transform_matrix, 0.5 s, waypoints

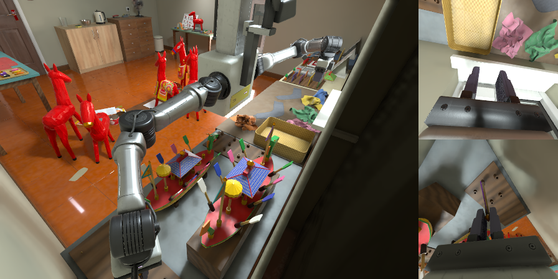R 289 -836 1009, -5 -9 -99, -50 -86 10, 10. L 380 331 1170, 0 0 -100, 0 100 0, 34. Base. Camera 509 -897 1552, -44 65 -62, 81 59 4
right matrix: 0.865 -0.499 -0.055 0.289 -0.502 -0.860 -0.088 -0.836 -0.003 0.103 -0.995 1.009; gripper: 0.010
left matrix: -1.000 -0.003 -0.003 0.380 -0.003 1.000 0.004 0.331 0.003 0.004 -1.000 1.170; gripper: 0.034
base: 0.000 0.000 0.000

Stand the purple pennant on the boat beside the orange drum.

right matrix: 0.859 -0.509 -0.055 0.290 -0.512 -0.854 -0.090 -0.786 -0.002 0.106 -0.994 1.089; gripper: 0.000
left matrix: -1.000 -0.003 -0.003 0.381 -0.003 1.000 0.004 0.330 0.003 0.004 -1.000 1.169
base: -0.001 0.000 0.000
